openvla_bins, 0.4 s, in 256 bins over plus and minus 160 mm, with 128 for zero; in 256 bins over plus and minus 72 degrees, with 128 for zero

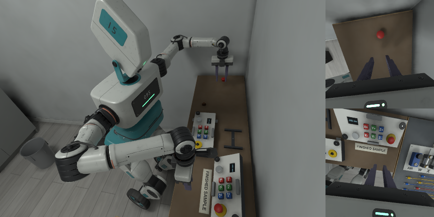R 97 278 722, 16 73 67, -23 68 -69, 23. L 397 -198 1314, 16 74 66, 96 5 -29, 45. Base. Camera 868, -16 -73 -67

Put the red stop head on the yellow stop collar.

128 128 128 128 128 128 46 154 100 174 128 128 128 90 128 128 128
